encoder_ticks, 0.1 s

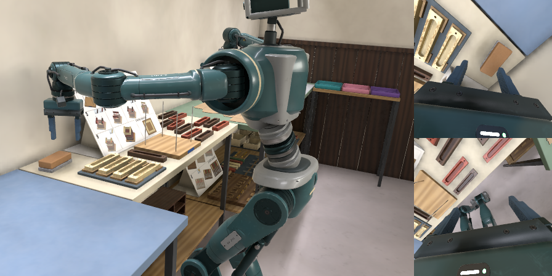R joints 105 76 -82 130 -73 104 -102, 317 -297 240, 1 0 -100, -37 -93 0, 110. L joints 84 48 -83 69 86 -91 -36, 557 362 111, -1 0 -100, 83 56 -1, 66. Torso joints 364. Base. Camera -401 1114 493, 47 -83 -30, -86 -51 6
3241,2917,1117,3528,1217,3236,885,110,3002,2599,1102,2833,3022,1015,1643,66,364,0,0,2048

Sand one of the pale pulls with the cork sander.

3234,2994,1124,3554,1213,3250,861,110,2977,2549,1097,2724,3008,1054,1474,66,364,0,0,2048
